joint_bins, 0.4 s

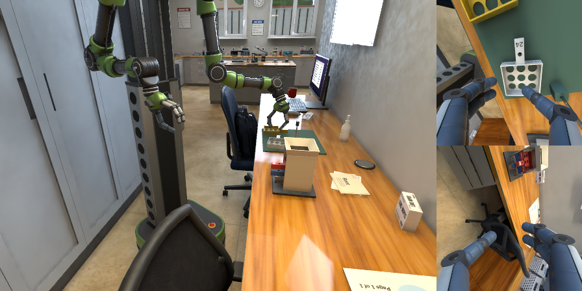R joints -3 -46 140 0 -85 -11, 300 -193 293, 74 16 -66, 63 18 75, 42, tips 0 -30 145, 12 29 147, -12 29 147. L joints 53 -1 83 30 -65 135, 352 482 111, -9 -21 -97, 97 21 -13, 41, tips 0 30 145, 12 -29 146, -12 -29 146. Torso joints 823. Base. Camera 1010 -728 600, -62 67 -41, 74 67 -1

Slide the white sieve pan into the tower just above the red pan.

128 128 128 128 128 128 86 128 128 128 128 128 128 128 128 128 139 145 93 130 148 128 84 128 128 128 128 128 128 128 128 128 128 128 128 128
